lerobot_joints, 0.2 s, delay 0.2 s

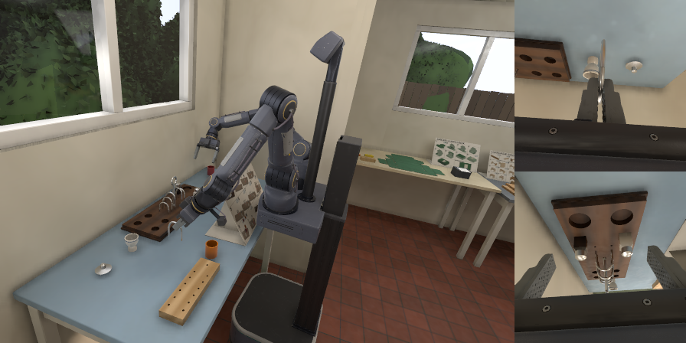R joints 14 59 28 62 -10 65 -88, 608 -93 184, -5 57 -82, -100 -8 0, 107. L joints 89 10 21 117 54 29 -113, 308 532 192, 61 5 -79, -8 100 0, 5. Torso joints 597. Base. Camera -174 1153 721, 31 -87 -37, -92 -38 11
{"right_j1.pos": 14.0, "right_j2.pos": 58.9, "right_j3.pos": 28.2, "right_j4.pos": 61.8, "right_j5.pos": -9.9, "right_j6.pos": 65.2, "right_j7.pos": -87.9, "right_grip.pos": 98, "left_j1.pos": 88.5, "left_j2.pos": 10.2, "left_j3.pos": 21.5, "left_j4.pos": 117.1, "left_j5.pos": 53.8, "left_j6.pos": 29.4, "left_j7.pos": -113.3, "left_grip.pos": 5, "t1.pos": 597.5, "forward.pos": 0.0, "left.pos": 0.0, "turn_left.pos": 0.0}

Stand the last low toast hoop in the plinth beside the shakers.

{"right_j1.pos": 14.0, "right_j2.pos": 58.8, "right_j3.pos": 28.2, "right_j4.pos": 61.8, "right_j5.pos": -9.9, "right_j6.pos": 65.2, "right_j7.pos": -87.9, "right_grip.pos": 98, "left_j1.pos": 71.2, "left_j2.pos": 14.7, "left_j3.pos": 21.4, "left_j4.pos": 113.8, "left_j5.pos": 45.1, "left_j6.pos": 16.8, "left_j7.pos": -94.2, "left_grip.pos": 0, "t1.pos": 597.5, "forward.pos": 0.0, "left.pos": -0.1, "turn_left.pos": 0.0}
